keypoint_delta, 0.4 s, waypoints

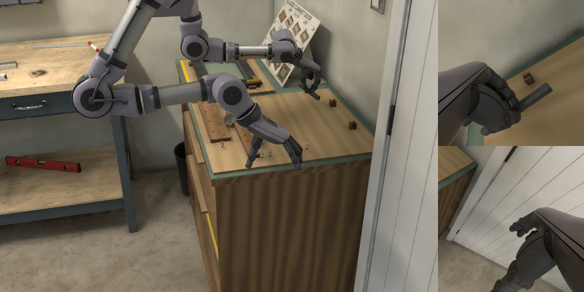R 107 670 1050, -1 100 -10, 100 2 6, 96, tips 15 -12 123, 26 105 124, 5 106 125, -16 106 122, -40 102 103. L 308 769 1705, 0 100 0, -95 0 -33, 7, tips 15 -36 124, 21 -57 125, 5 -57 125, -12 -42 56, -28 -40 51. Base. Camera 843, -2 51 86, 100 4 0

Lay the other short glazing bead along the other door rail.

R500500500 L410481616510501495489501506t503479492i499511496m500509496r500501501l500500500 B500500500
